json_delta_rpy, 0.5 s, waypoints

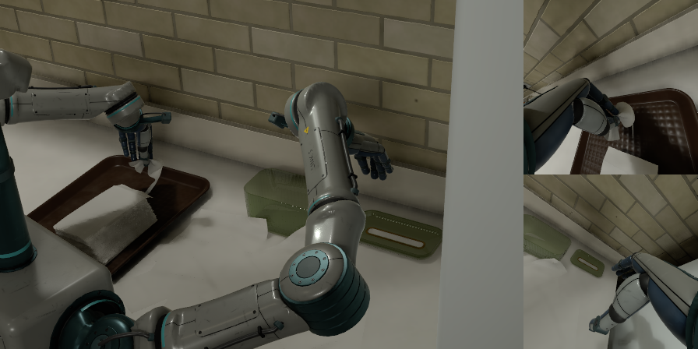R 590 -169 265, 0 0 -100, 100 5 0, 93, tips 15 -10 122, 21 103 119, 4 105 123, -13 105 119, -28 101 98. L 602 422 94, 0 0 -100, -71 -70 0, 0, tips 15 -39 123, 22 -52 120, 4 -49 124, -12 -48 119, -28 -50 106. Camera -380 -960 1079, 59 61 -53, 69 -72 -6

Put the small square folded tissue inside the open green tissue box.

{"right": {"position": {"x": 0.1, "y": -0.1, "z": 0.0}}, "left": {"position": {"x": 51.9, "y": -162.0, "z": 102.9}, "rotation": {"roll": 0.0, "pitch": -0.1, "yaw": -1.0}, "thumb": {"thumb_x": 1.6, "thumb_y": -18.7, "thumb_z": -7.9}, "index": {"index_x": -1.8, "index_y": 8.4, "index_z": -3.0}, "middle": {"middle_x": 0.4, "middle_y": 6.2, "middle_z": -3.0}, "ring": {"ring_x": 0.0, "ring_y": 0.1, "ring_z": 0.0}, "little": {"little_x": 0.0, "little_y": 0.1, "little_z": 0.0}}}
